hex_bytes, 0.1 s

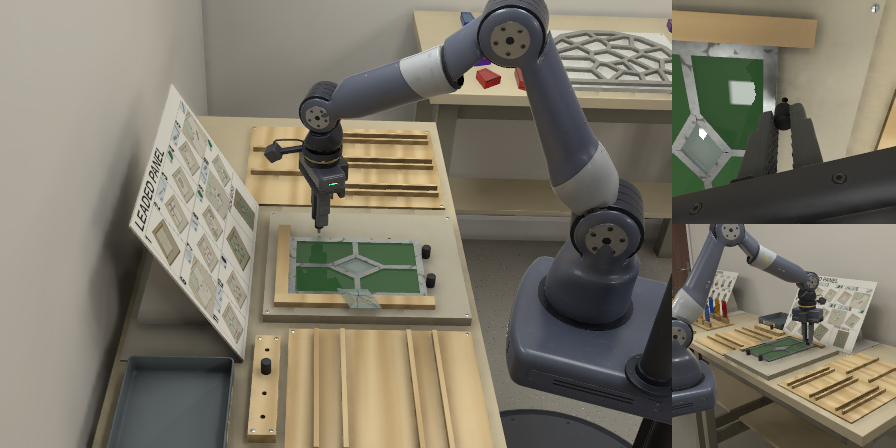R 8 916 1258, 0 100 0, -36 0 93, 14. Base. Camera 966, 2 60 80, 100 -4 0

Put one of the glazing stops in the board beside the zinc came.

8017FD821800800800FFF800800800
